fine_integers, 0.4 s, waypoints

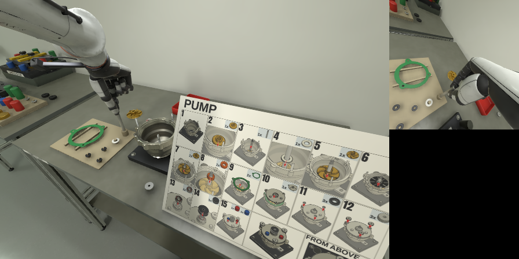R 615 176 993, 0 0 -100, 93 37 0, 0, tips 21 54 176, 23 81 178, 9 64 90, -14 60 79, -31 60 72. Camera 136 -216 1321, 76 17 -63, 18 -98 -5
61468,17551,99259,-17552,-26033,-20,0,2130,5393,17632,2325,8081,17812,939,6372,8960,-1402,6036,7934,-3114,5965,7247

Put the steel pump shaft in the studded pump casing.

60667,15509,110572,-17554,-26040,-26,0,2329,7573,16867,2655,5944,17006,934,6375,8951,-1420,6073,7889,-3058,5962,7252
